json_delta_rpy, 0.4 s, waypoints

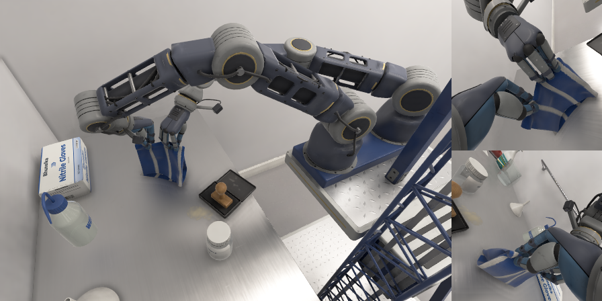R 379 576 133, -5 26 -96, -57 79 24, 0, tips 13 26 105, 21 38 104, 4 41 106, -11 39 102. L 422 638 134, 0 -1 -100, -68 73 0, 0, tips 14 -31 104, 18 -44 106, 3 -42 105, -11 -38 102. Camera -163 643 646, 64 -28 -71, -42 -91 -2

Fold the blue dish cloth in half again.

{"right": {"position": {"x": 1.3, "y": 5.3, "z": -0.3}, "rotation": {"roll": 0.0, "pitch": 0.0, "yaw": -0.1}, "thumb": {"thumb_x": 1.4, "thumb_y": 16.4, "thumb_z": -5.2}, "index": {"index_x": -4.2, "index_y": -6.6, "index_z": -3.5}, "middle": {"middle_x": 0.2, "middle_y": -5.7, "middle_z": -3.0}, "ring": {"ring_x": 0.9, "ring_y": -2.9, "ring_z": -1.5}}, "left": {"position": {"x": 3.1, "y": 3.3, "z": -1.5}, "rotation": {"roll": 0.1, "pitch": 0.0, "yaw": -0.1}, "thumb": {"thumb_x": -0.3, "thumb_y": -13.5, "thumb_z": -5.0}, "index": {"index_x": -1.3, "index_y": 10.5, "index_z": -4.5}, "middle": {"middle_x": 0.5, "middle_y": 3.7, "middle_z": -1.9}, "ring": {"ring_x": 0.0, "ring_y": 0.1, "ring_z": 0.0}}}
